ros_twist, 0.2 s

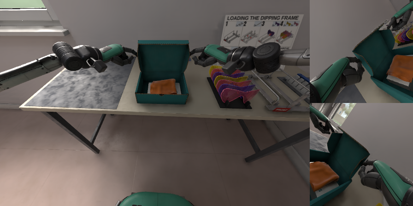R 637 -152 144, 44 30 -84, 71 46 54, 0, tips 33 78 94, 26 108 122, 5 40 64, -10 38 59, -22 37 54. L 635 153 144, 44 -29 -85, -71 46 -53, 0, tips 32 -78 94, 26 -108 122, 5 -40 64, -10 -37 58, -22 -37 55. Base. Head 3 34. Camera 192 5 391, 67 5 -74, 6 -100 -1

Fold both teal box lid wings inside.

right_twist: {linear: {x: 0.002, y: 0.013, z: -0.001}, angular: {x: 0.00, y: 0.00, z: 0.00}}
right_gripper: {position: 0.000}
right_thumb: {thumb_x: 0.000, thumb_y: 0.000, thumb_z: 0.000}
right_index: {index_x: 0.006, index_y: -0.002, index_z: 0.003}
right_middle: {middle_x: 0.000, middle_y: 0.000, middle_z: 0.000}
right_ring: {ring_x: 0.000, ring_y: 0.000, ring_z: 0.000}
right_little: {little_x: 0.000, little_y: 0.000, little_z: 0.000}
left_twist: {linear: {x: 0.001, y: -0.011, z: 0.001}, angular: {x: 0.00, y: 0.00, z: 0.00}}
left_gripper: {position: 0.000}
left_thumb: {thumb_x: 0.000, thumb_y: 0.000, thumb_z: 0.000}
left_index: {index_x: 0.003, index_y: -0.007, index_z: -0.006}
left_middle: {middle_x: 0.000, middle_y: 0.000, middle_z: 0.000}
left_ring: {ring_x: 0.000, ring_y: 0.000, ring_z: 0.000}
left_little: {little_x: 0.000, little_y: 0.000, little_z: 0.000}
cmd_vel: {linear: {x: 0.000, y: 0.000}, angular: {z: 0.00}}
head: {pan: 0.00, tilt: 0.00}
